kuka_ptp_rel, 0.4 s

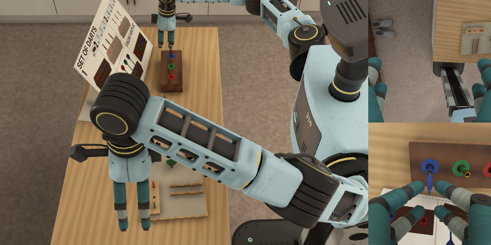R joints 75 77 -82 64 -90 78 75, 468 -594 120, 9 -1 -100, -4 100 -1, 11, tips 18 -14 131, 19 14 131, -19 13 130, -19 -14 131. L joints 144 23 -129 47 -47 115 -74, 502 267 526, 0 0 -100, 0 -100 0, 112, tips 19 66 131, 19 -66 131, -19 -66 131, -19 66 131. Torso joints 731. Base. Camera 423 666 1194, -1 -63 -78, -100 3 -1

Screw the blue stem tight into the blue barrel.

R: PTP_REL {A1 2.16, A2 -0.13, A3 -2.94, A4 -0.63, A5 3.88, A6 2.85, A7 -51.31}
R: GRIP(11.8)
